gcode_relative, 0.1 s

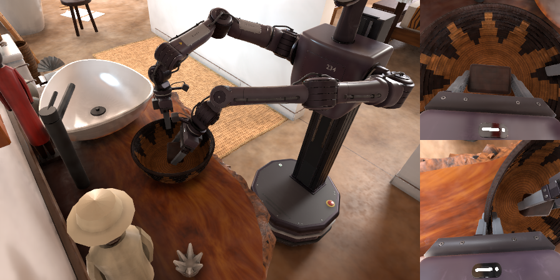R 634 -305 888, 10 24 -97, 35 90 26, 9. L 686 -175 873, 48 -31 -82, -54 -84 0, 89. Camera 1031 456 1598, -46 -57 -68, -78 62 1

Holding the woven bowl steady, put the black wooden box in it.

T1 G91 G1 X0.0 Y0.0 Z0.0 A0.0 B0.0 C0.0 S6.9
T2 G91 G1 X0.0 Y-0.7 Z-7.6 A0.0 B0.0 C0.0 S79.5
